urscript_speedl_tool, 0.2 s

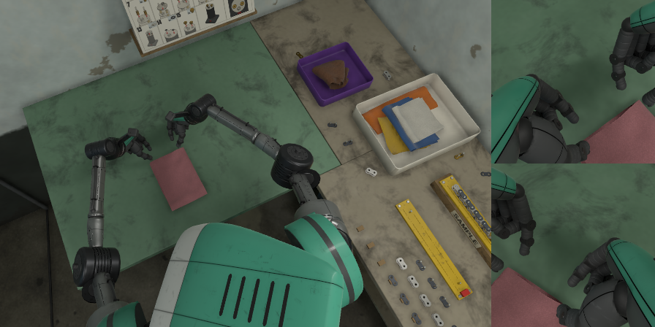R -244 1168 580, -20 86 -47, -63 26 74, 13, tips 15 27 124, 15 67 125, 7 44 74, -10 40 66, -21 39 59. L -330 1169 536, 49 86 -13, 21 -27 -94, 13, tips 15 -27 124, 15 -66 125, 6 -44 74, -10 -40 66, -21 -39 60. Base. Camera 2042, 0 92 39, 100 0 0

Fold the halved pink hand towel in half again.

speedl(in_tool([0.000, 0.000, 0.000, 0.00, 0.00, 0.00]), a=5) # right
rq_move(220) # right
set_thumb([0.000, 0.000, 0.000]) # right
set_index([0.000, 0.000, 0.000]) # right
set_middle([0.000, 0.000, 0.000]) # right
set_ring([0.000, 0.000, 0.000]) # right
set_little([0.000, 0.000, 0.000]) # right
speedl(in_tool([0.000, 0.000, 0.000, 0.00, 0.00, 0.00]), a=5) # left
rq_move(222) # left
set_thumb([0.000, 0.000, 0.000]) # left
set_index([0.000, 0.000, 0.000]) # left
set_middle([0.000, 0.000, 0.000]) # left
set_ring([0.000, 0.000, 0.000]) # left
set_little([0.000, 0.000, 0.000]) # left
set_base([0.000, 0.000, 0.00])
